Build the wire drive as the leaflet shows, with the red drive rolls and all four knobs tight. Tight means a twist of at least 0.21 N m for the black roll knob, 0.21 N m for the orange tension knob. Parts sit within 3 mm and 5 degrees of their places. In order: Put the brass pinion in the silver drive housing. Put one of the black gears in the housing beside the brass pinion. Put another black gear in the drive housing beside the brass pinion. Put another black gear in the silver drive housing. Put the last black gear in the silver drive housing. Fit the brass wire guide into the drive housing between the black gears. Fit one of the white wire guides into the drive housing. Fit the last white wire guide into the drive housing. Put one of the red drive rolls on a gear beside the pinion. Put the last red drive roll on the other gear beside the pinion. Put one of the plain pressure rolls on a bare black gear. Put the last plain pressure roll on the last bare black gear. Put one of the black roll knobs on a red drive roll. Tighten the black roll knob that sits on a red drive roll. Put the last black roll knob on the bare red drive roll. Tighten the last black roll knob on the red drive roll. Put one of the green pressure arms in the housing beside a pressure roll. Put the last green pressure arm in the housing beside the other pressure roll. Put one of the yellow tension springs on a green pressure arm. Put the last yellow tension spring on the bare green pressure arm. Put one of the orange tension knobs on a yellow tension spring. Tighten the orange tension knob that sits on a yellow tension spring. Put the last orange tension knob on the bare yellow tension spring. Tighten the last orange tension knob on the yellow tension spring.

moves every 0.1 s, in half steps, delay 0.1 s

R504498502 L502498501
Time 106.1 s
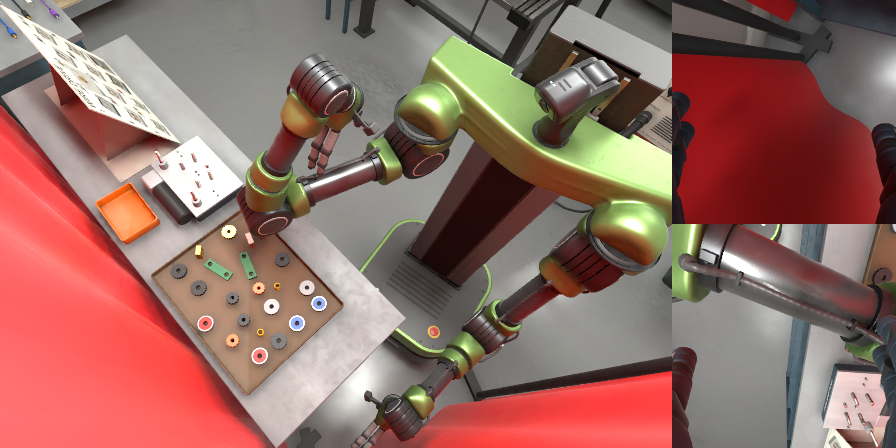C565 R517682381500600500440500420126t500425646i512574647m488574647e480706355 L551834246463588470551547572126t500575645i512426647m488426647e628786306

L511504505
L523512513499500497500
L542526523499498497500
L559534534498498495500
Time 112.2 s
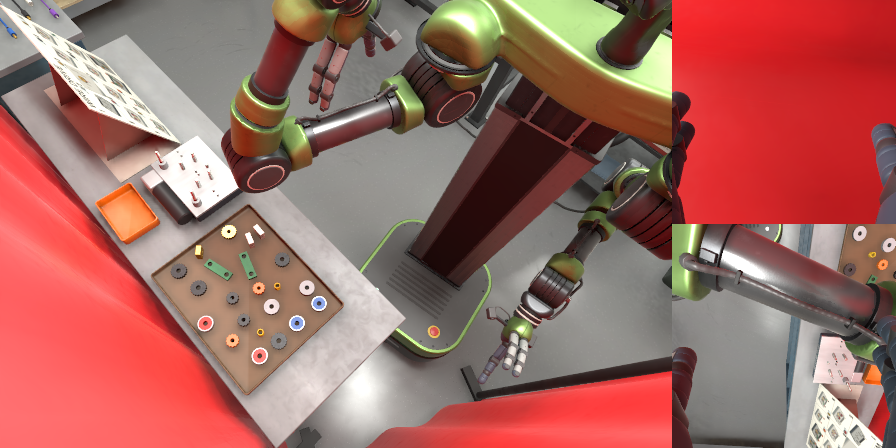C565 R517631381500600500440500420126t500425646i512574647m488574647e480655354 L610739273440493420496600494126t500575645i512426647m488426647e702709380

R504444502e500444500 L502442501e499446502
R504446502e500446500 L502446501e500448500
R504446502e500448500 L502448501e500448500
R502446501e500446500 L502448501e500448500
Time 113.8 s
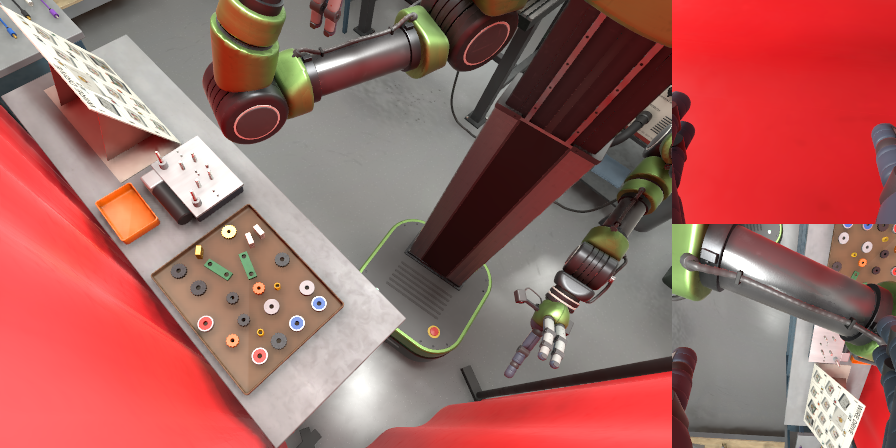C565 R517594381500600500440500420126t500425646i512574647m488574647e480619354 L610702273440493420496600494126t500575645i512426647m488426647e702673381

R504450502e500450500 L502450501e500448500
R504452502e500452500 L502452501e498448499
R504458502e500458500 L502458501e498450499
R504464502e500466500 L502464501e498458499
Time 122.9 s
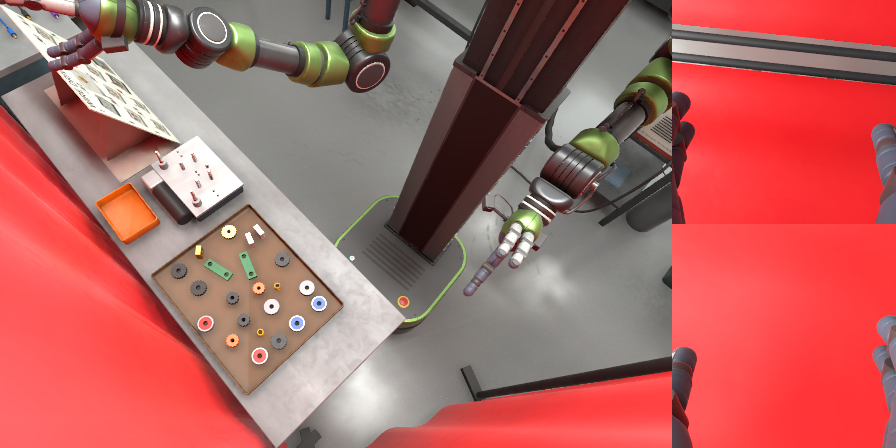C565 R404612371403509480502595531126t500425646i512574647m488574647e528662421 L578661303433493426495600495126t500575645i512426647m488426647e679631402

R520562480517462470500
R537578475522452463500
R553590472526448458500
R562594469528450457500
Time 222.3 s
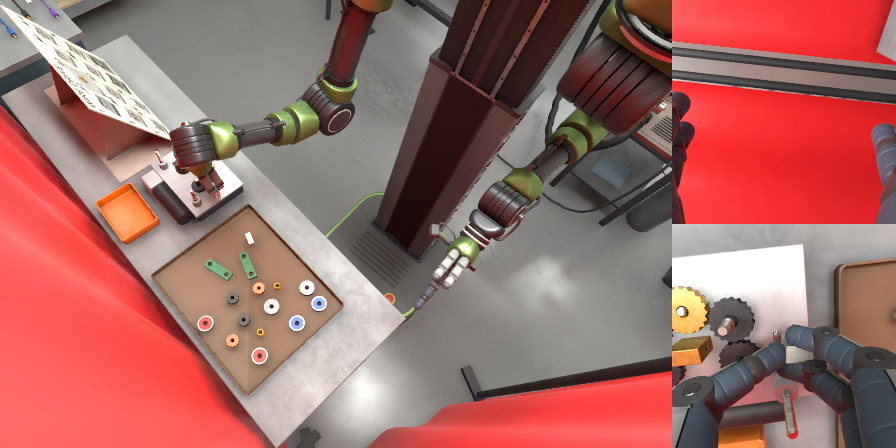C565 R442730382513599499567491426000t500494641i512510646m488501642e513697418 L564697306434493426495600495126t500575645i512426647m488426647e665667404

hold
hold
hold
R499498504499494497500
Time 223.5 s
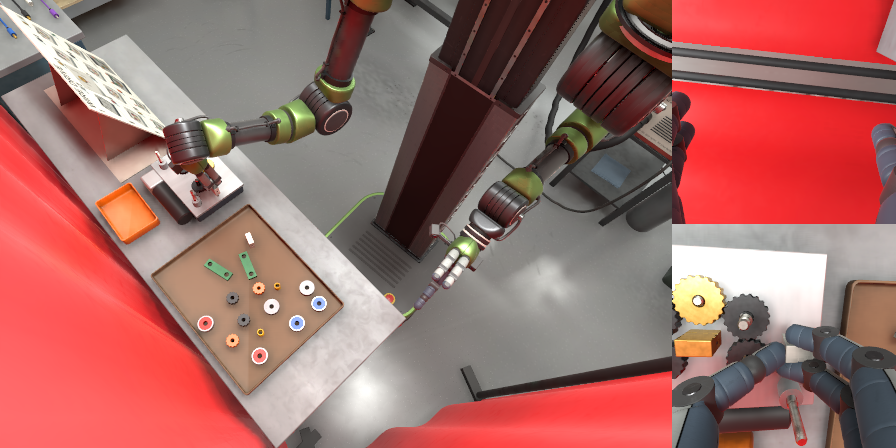C565 R440731384519598502576487437000t500494642i512510646m488500642e511697418 L564697306434493426495600495126t500575645i512426647m488426647e665667404

hold
R502504501
R500508500
R502510501
R500510500
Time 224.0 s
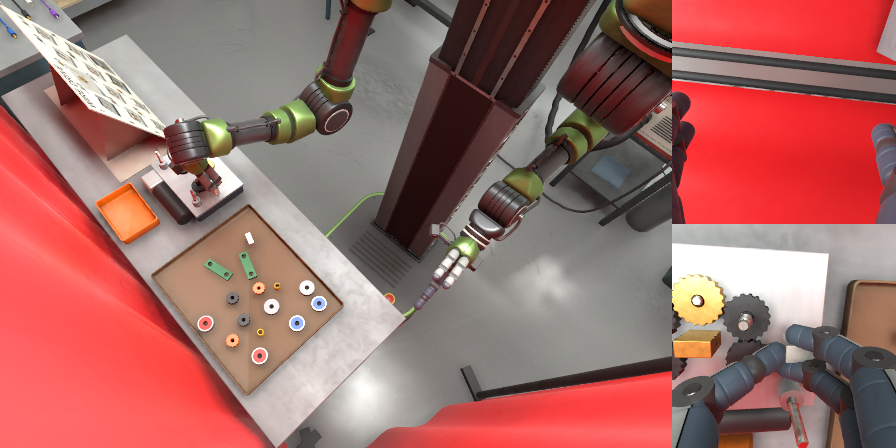C565 R439732384519598502576487437000t500494642i512510646m488500642e512697418 L564697306434493426495600495126t500575645i512426647m488426647e665667404

hold
hold
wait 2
R502506501
R502514501
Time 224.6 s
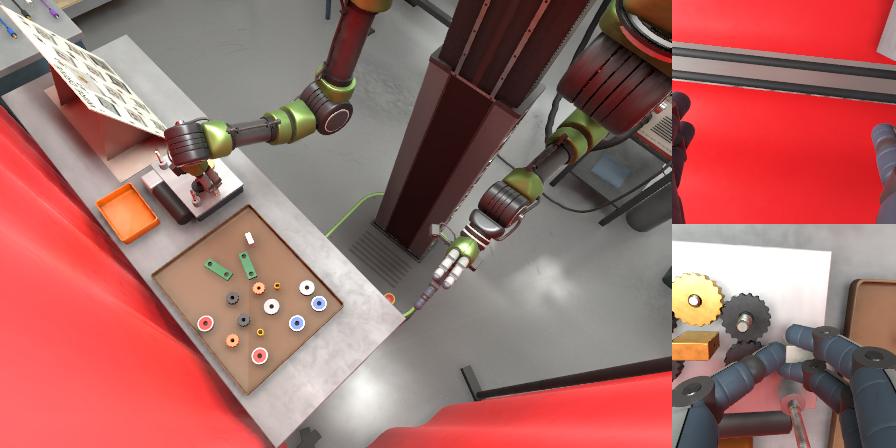C565 R439733384519598502576487437000t500494642i512510646m488501642e512697419 L564697306434493426495600495126t500575645i512426647m488426647e665667404

R502520501
R502518501
R501520503t500509496i500488495m500496499
R501522503t500511495i500486494m500495498
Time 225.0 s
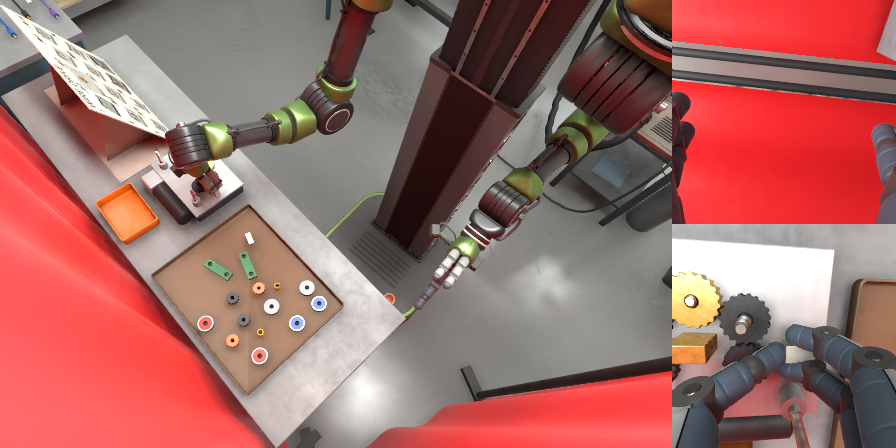C565 R439734384519598502577487437000t500494642i512510646m488500642e512697419 L564697306434493426495600495126t500575645i512426647m488426647e665667404

Rt500513494i500484493m500493497
R500518500t500514493m500492497
R500512500
R502504501
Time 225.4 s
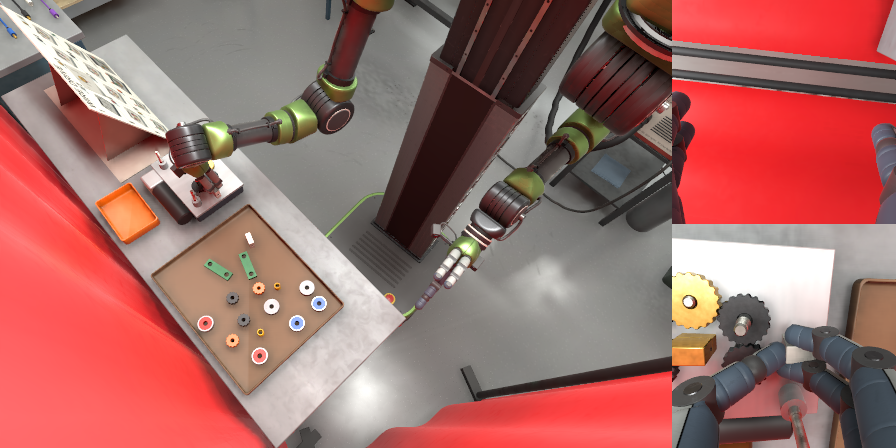C565 R440735384519598502576486437000t500495641i512509646m488500642e512697419 L565697306434493426495600495126t500575645i512426647m488426647e665667404

R502496501
R502488501
hold
Rt500512494i500485493m500493497
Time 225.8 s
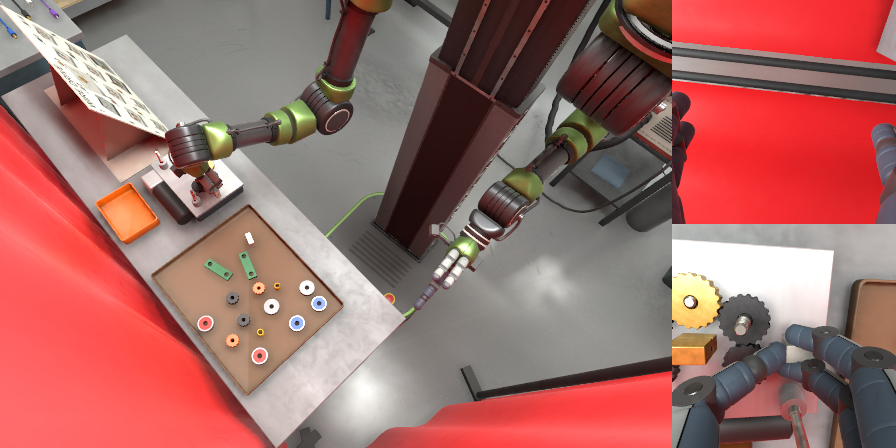C565 R440734384519598502576487437000t500495642i512510646m488500643e512697419 L564697306434493426495600495126t500575645i512426647m488426647e665667404

Rt500514493i500483492m500492496
hold
Rt500515492i500482492m500491495
hold
R500494500
R500498500
R500500500
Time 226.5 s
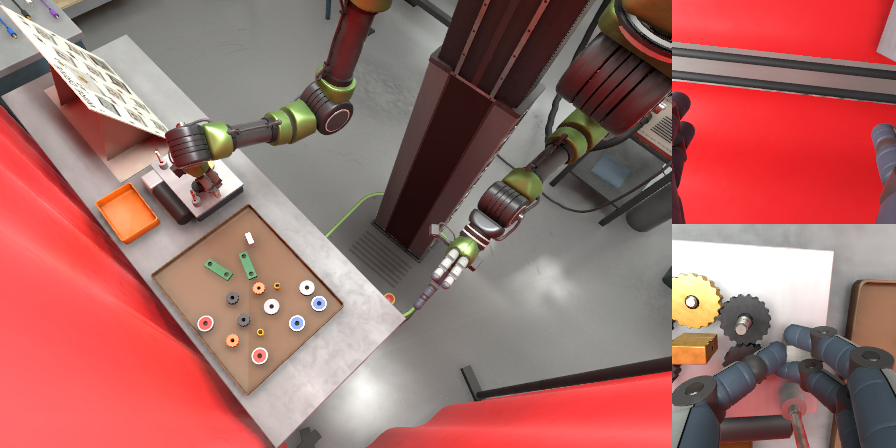C565 R440734384519598503577487437000t500495642i512509646m488498642e512697419 L564697306434493426495600495126t500575645i512426647m488426647e665667404

hold
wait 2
Rt500483504i500507499
Ri500511502
Rt500483503i500513502
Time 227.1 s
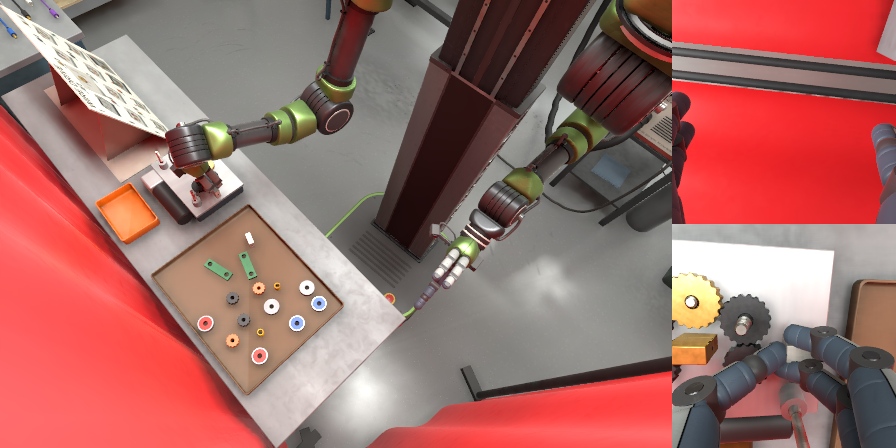C565 R440734384519598502577487437000t500490643i512510646m488497642e512697419 L564697306434493426495600495126t500575645i512426647m488426647e665667404

Rt500482503i500516504
Rt500481503i500517504
R497502503t500480503i500517503
Rt500480501i500515501
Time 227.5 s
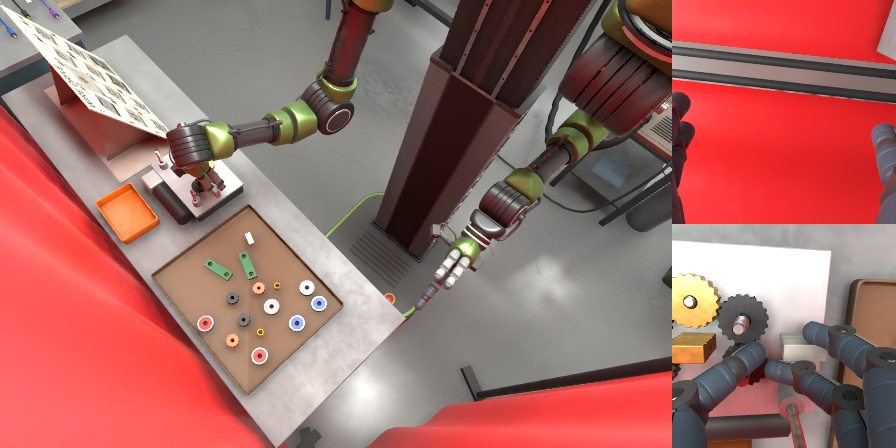C565 R440734384518598502576487437018t500475646i512527650m488492639e512697419 L564697306434493426495600495126t500575645i512426647m488426647e665667404

Rt500481500i500510499
Rt500482499i500508497
Rt500490499i500508497
Rt500493500i500509498
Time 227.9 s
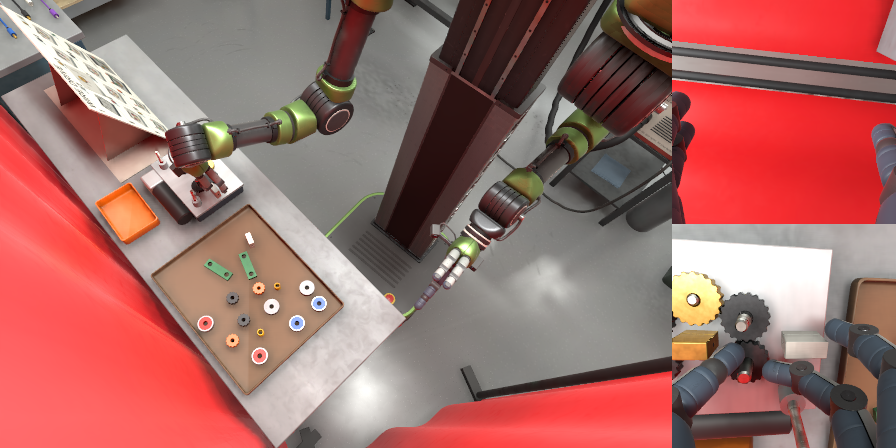C565 R440733384518598502577488437038t500460646i512540649m488491638e512697419 L564697306434493426495600495126t500575645i512426647m488426647e665667404

Ri500509498
Ri500506499
R501504504t500504500i500497499m500519506
R501490504t500512500i500489499m500528508
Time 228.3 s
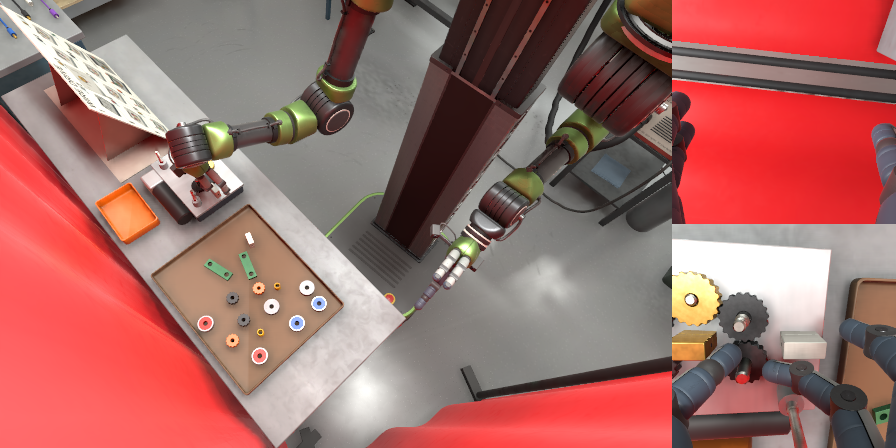C565 R440733384518598503577488437043t500460645i512549647m488491638e512697419 L564697306434493426495600495126t500575645i512426647m488426647e665667404

R501472503i500489500m500526507
R508446496497492501500t500512500i500488500
R521430484494482504500t500511500i500488500
R543442458485454512500t500505500i500488500
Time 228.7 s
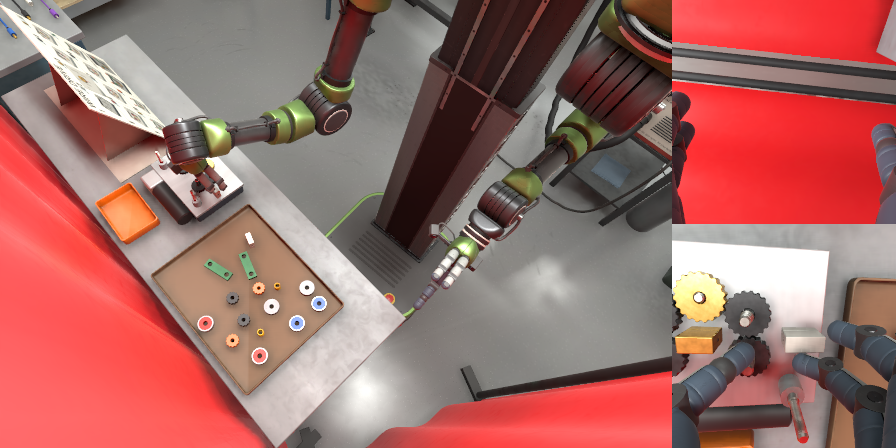C565 R440728384518598502578487438037t500472645i512536647m488517646e512697418 L564697306434493426495600495126t500575645i512426647m488426647e665667404

R563466431476430519500t500505500i500488500
R578490415469412521500t500501500i500496500
R582498410463406519500t500507498i500498499m500496499
R582502409459406513500t500501500i500497500m500500501
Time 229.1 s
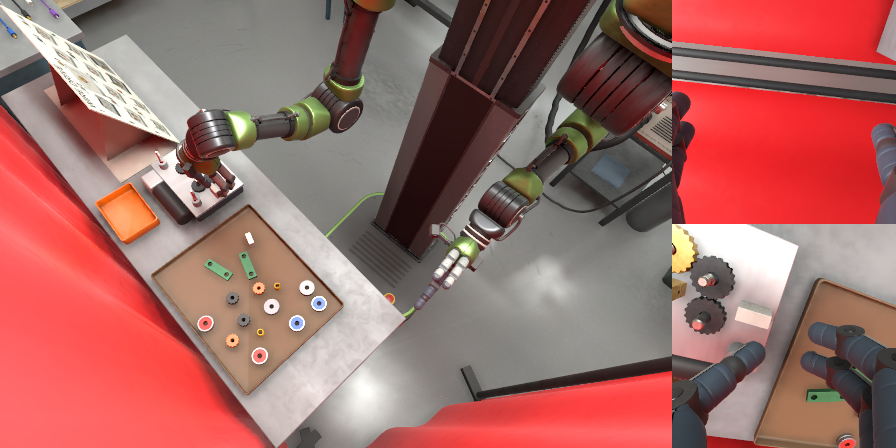C565 R450722372508599494597491476027t500478645i512525647m488519646e523699425 L564697306434493426495600495126t500575645i512426647m488426647e665667404

R579506412457408508500i500495500m500501500
R569520421461420503500
R556534435468434499500t500501500i500499500m500499500
R537546458477458498500t500500501i500498500m500501500
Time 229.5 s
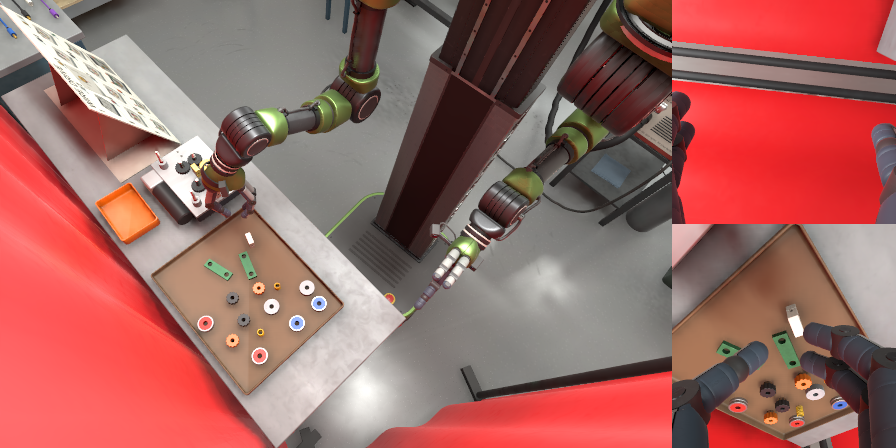C565 R463724357511597477595496530024t500479645i512521646m488519646e531700432 L564697306434493426495600495126t500575645i512426647m488426647e665667404

R519546477488478498500
R506534494494492498500t500499500m500501500
R501518498
hold
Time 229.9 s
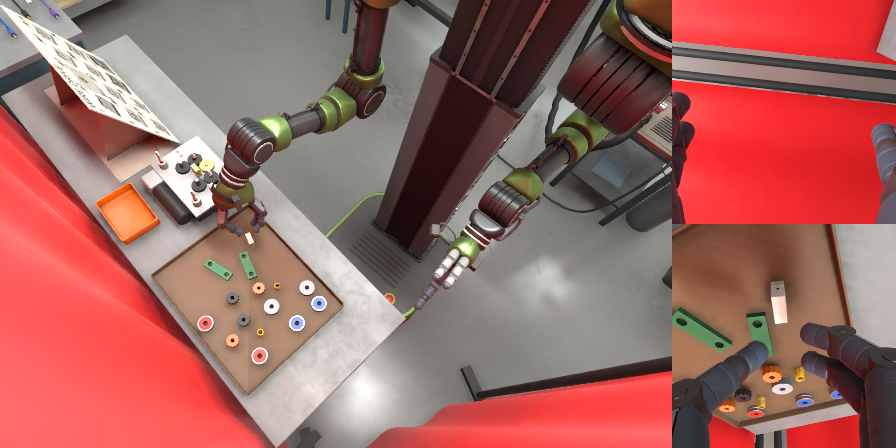C565 R466731353516595472590497543023t500479646i512520646m488520646e533699434 L564697306434493426495600495126t500575645i512426647m488426647e665667404

hold
hold
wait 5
R499520502
R497540501
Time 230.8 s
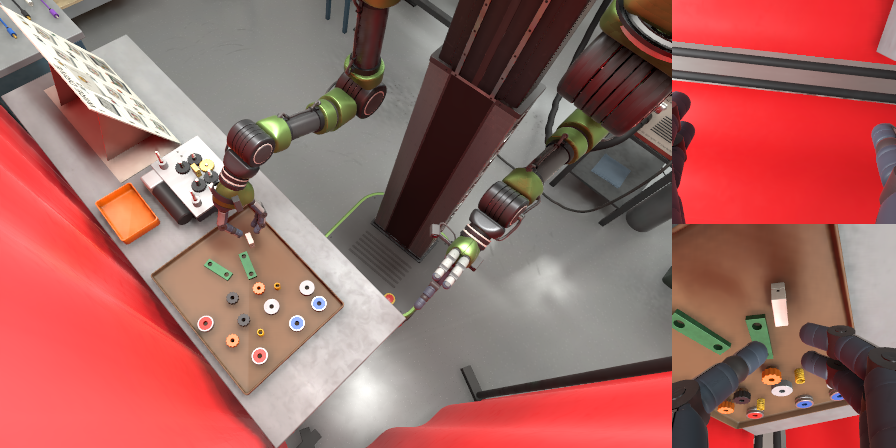C565 R466731353516595472590497543024t500479645i512520646m488520646e533699434 L564697306434493426495600495126t500575645i512426647m488426647e665667404

R499556502
R499556502
R502548501
R500536500
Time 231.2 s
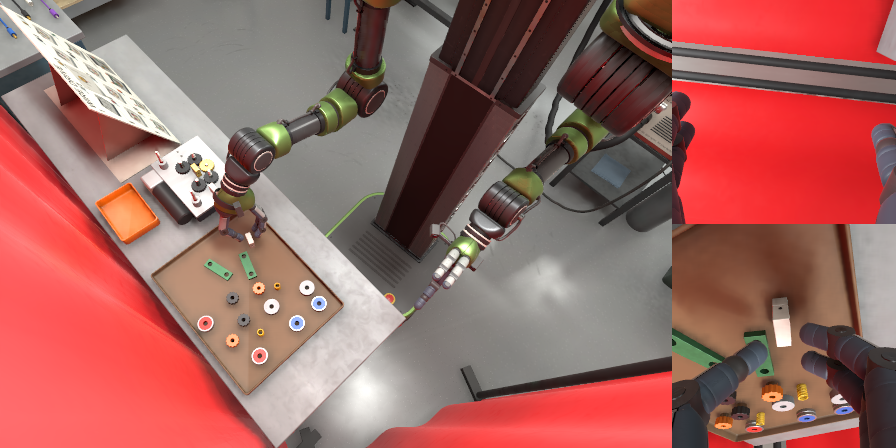C565 R466740353517595472590497543024t500479645i512520646m488520646e534699435 L564697306434493426495600495126t500575645i512426647m488426647e665667404

R500520500
hold
hold
hold
